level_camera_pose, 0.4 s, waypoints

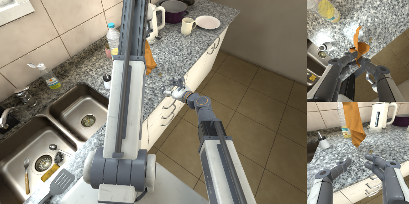R 70 631 548, -53 35 78, 83 2 56, 30, tips 0 -24 146, 12 23 146, -12 23 147. L -48 453 683, 0 100 5, 99 -1 12, 0, tips 0 6 147, 12 -4 148, -12 -5 147. Camera 1634, 0 82 57, 100 0 0
R517658387447535578583502556030t500500500i500500500m500500500 L488613421500600505599499512000t500500500i500500500m500500500

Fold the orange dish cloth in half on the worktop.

R520658389442534574579502561029t500501500i500499500 L488613421500600505598501482000t500494497i500506497m500505498
